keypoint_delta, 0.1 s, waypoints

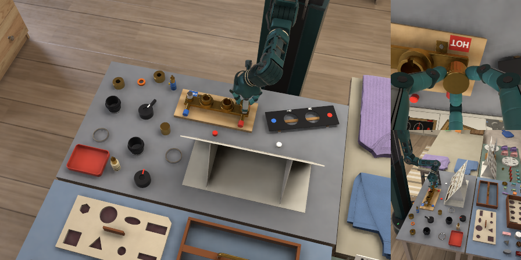R 138 1249 879, -1 100 0, 81 1 -59, 30, tips 0 -23 152, 21 12 152, -19 11 152. Base. Camera 1321, -3 85 53, 100 3 0

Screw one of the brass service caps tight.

R501500501498500503504499497t500499500i501501500m499500500 B500500500
